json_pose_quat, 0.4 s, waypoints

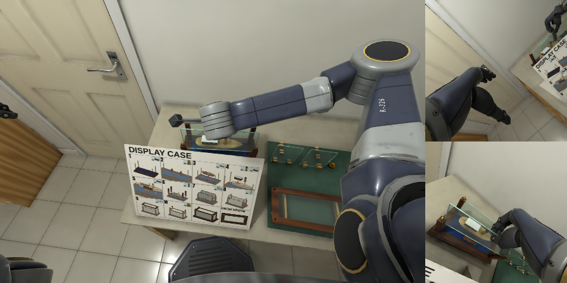R 460 -81 1049, 3 -8 -100, 97 -22 5, 0, tips 14 41 124, 23 54 125, 6 54 125, -10 42 57, -22 42 52. L 381 407 1231, 18 -11 -98, -85 49 -21, 96, tips 15 12 123, 21 -106 124, 4 -106 125, -13 -107 122, -28 -104 102. Base. Head -9 56. Camera 103 -9 1542, 54 -8 -83, -15 -99 0
{"right": {"position": [0.460, -0.081, 1.049], "rotation": [0.039, 0.780, 0.624, -0.012], "gripper": 0.000, "thumb": [0.014, 0.041, 0.124], "index": [0.023, 0.054, 0.125], "middle": [0.006, 0.054, 0.125], "ring": [-0.010, 0.042, 0.057], "little": [-0.022, 0.042, 0.052]}, "left": {"position": [0.381, 0.407, 1.231], "rotation": [0.052, -0.496, 0.862, -0.092], "gripper": 0.096, "thumb": [0.015, 0.012, 0.123], "index": [0.021, -0.106, 0.124], "middle": [0.004, -0.106, 0.125], "ring": [-0.013, -0.107, 0.122], "little": [-0.028, -0.104, 0.102]}, "base": [0.000, 0.000, 0.000], "head": [-0.149, 0.986]}

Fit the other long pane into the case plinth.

{"right": {"position": [0.460, -0.083, 0.993], "rotation": [0.028, 0.780, 0.625, -0.019], "thumb": [0.014, 0.052, 0.120], "index": [0.022, 0.050, 0.123], "middle": [0.006, 0.048, 0.122], "ring": [-0.010, 0.043, 0.057], "little": [-0.021, 0.042, 0.051]}, "base": [0.000, 0.000, 0.001]}
